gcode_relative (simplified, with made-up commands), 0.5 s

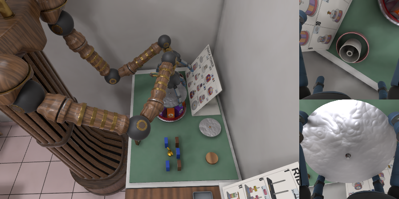R 636 110 191, 1 0 -100, 86 51 1, 195, tips 0 -117 175, 114 -1 176, 0 111 177, -114 -2 176. L 687 340 148, 25 4 -97, -23 -97 -10, 195, tips 0 137 162, 121 0 174, 0 -121 173, -136 0 163. Base. Camera 602 -698 1195, -8 60 -79, 100 0 -9

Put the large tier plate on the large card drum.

T1 G91 G1 X-0.2 Y0.3 Z-3.5 A0.0 B0.0 C0.0 S194.0
